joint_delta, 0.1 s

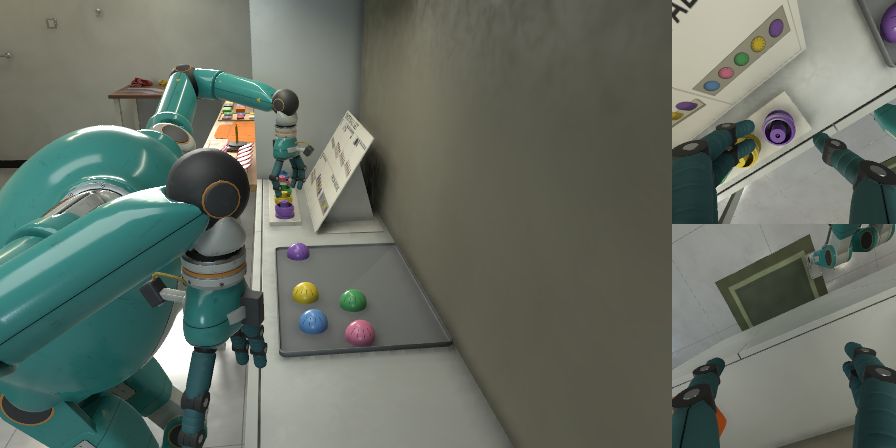R joints -28 81 82 124 -73 115 135, 250 -480 168, 0 0 -100, 36 93 0, 126, tips 0 -75 146, 12 74 147, -12 74 147. L joints 86 119 -59 126 -72 82 -97, 361 409 107, 1 3 -100, -64 -77 -3, 63, tips 0 41 145, 12 -40 146, -12 -39 146. Torso joints 394. Base. Camera 301 -908 543, 14 91 -38, 99 -14 2

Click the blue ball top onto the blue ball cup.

Ri500500500m500500500 L509428549542495533678501t500500500i500500500m500500500 B500500500
